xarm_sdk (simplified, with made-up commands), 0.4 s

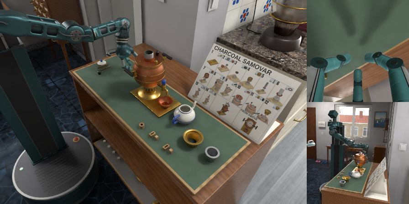R 147 583 70, 5 33 -94, -38 88 28, 32, tips 0 -24 152, 21 12 152, -21 12 152. Base. Camera 1083 -24 778, -57 47 -67, 64 77 0
arm.set_servo_cartesian([146.6, 582.9, 69.5, 163.2, 9.5, -159.5])
arm.set_gripper_position(186)
arm.move_thumb(0.0, -24.3, 151.9)
arm.move_index(21.5, 12.4, 152.4)
arm.move_middle(-21.1, 12.2, 151.9)
base.move(0.0, 0.0, 0.0)

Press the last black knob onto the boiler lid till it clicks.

arm.set_servo_cartesian([108.3, 540.6, 60.0, 177.9, 7.6, -112.5])
arm.set_gripper_position(188)
arm.move_thumb(0.0, -24.9, 152.1)
arm.move_index(21.9, 12.9, 151.7)
arm.move_middle(-22.0, 12.2, 152.0)
